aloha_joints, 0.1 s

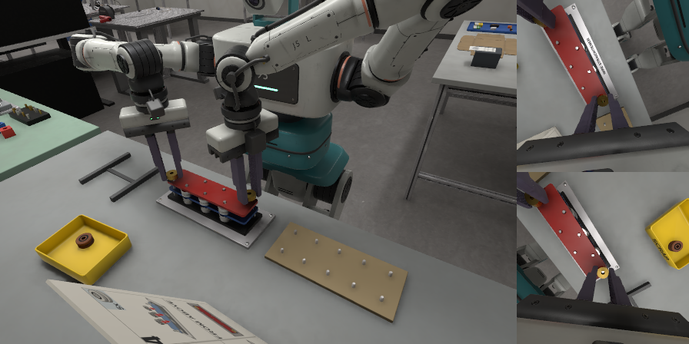R joints 104 32 -86 110 -75 96 -149, 389 -99 83, 0 1 -100, 75 -66 0, 25. L joints 141 24 -126 116 130 -65 139, 361 102 84, 0 1 -100, -95 32 0, 25. Torso joints 265. Base. Camera 741 391 492, -66 -46 -60, -54 84 -5
[2.459, 0.414, -2.207, 2.025, 2.270, -1.140, 2.428, 0.20, 1.808, 0.562, -1.507, 1.925, -1.314, 1.672, -2.603, 0.20, 0.265, 0.000, 0.000, 0.000]

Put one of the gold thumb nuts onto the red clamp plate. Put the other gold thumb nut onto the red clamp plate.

[2.455, 0.413, -2.209, 2.027, 2.265, -1.135, 2.429, 0.00, 1.805, 0.563, -1.508, 1.926, -1.317, 1.669, -2.603, 0.00, 0.265, 0.000, 0.000, 0.000]
